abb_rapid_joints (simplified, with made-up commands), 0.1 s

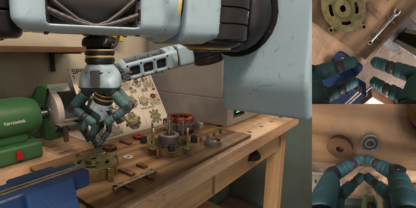R joints 82 -8 -102 53 -107 66 149, 572 90 53, 33 4 -94, -14 99 0, 0, tips 19 -6 131, 19 7 131, -19 7 131, -19 -6 131. L joints 92 73 -90 138 -88 91 -77, 336 228 164, 0 0 -100, -78 -63 0, 17, tips 19 17 109, 19 -16 109, -19 -17 109, -19 17 109. Torso joints 766. Base. Camera -135 573 318, 67 -72 -18, -74 -68 0
T_ROB_R: MoveAbsJ [82.0,-8.1,-101.5,53.2,-107.2,66.3,149.3], v10, fine, tool0;
T_ROB_R: g_MoveTo 0.0;
T_ROB_R: Set_thumb [19.0,-5.6,130.8];
T_ROB_R: Set_index [18.6,7.2,130.8];
T_ROB_R: Set_middle [-18.6,6.8,130.6];
T_ROB_R: Set_ring [-18.6,-6.2,130.8];
T_ROB_L: MoveAbsJ [92.3,73.1,-89.6,137.7,-87.8,91.0,-76.6], v10, fine, tool0;
T_ROB_L: g_MoveTo 17.0;
T_ROB_L: Set_thumb [18.5,16.7,108.9];
T_ROB_L: Set_index [18.6,-16.5,109.3];
T_ROB_L: Set_middle [-18.6,-16.5,109.3];
T_ROB_L: Set_ring [-18.6,17.0,109.2];
Set_torso [765.7];
Set_base [0.0,0.0,0.0];

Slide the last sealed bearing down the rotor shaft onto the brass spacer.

T_ROB_R: MoveAbsJ [82.7,-7.3,-101.5,56.1,-107.4,67.2,151.1], v150, fine, tool0;
T_ROB_R: Set_thumb [19.0,-3.4,129.8];
T_ROB_R: Set_index [18.6,2.4,129.1];
T_ROB_R: Set_middle [-18.6,3.4,128.9];
T_ROB_R: Set_ring [-18.6,-2.2,129.2];
T_ROB_L: g_MoveTo 16.8;
T_ROB_L: Set_thumb [18.5,16.0,109.3];
T_ROB_L: Set_index [18.6,-16.7,109.4];
T_ROB_L: Set_middle [-18.6,-17.2,109.2];
T_ROB_L: Set_ring [-18.6,16.3,109.4];
Set_base [0.0,0.1,0.0];
